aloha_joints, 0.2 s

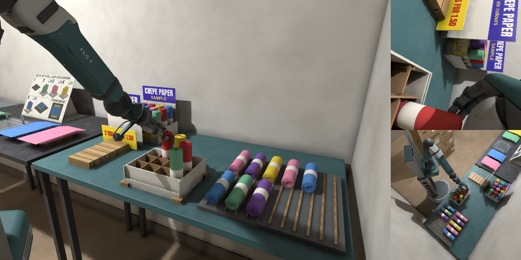R joints 54 20 121 -18 -62, 383 -489 132, -13 -73 -67, 99 -17 0, 33, tips 16 22 124, 21 69 125, 5 70 125. Torso joints 558. Base. Camera -407 -233 432, 85 -41 -32, -43 -90 0
[0.949, 0.347, 2.108, -0.319, -1.078, 0.34, 0.016, 0.022, 0.124, 0.021, 0.069, 0.125, 0.005, 0.070, 0.125, 0.558, 0.000, 0.000, 0.000]

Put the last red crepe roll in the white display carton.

[0.949, 0.349, 2.113, -0.326, -1.078, 0.19, 0.017, 0.040, 0.120, 0.020, 0.059, 0.123, 0.005, 0.063, 0.123, 0.558, 0.000, 0.000, 0.000]
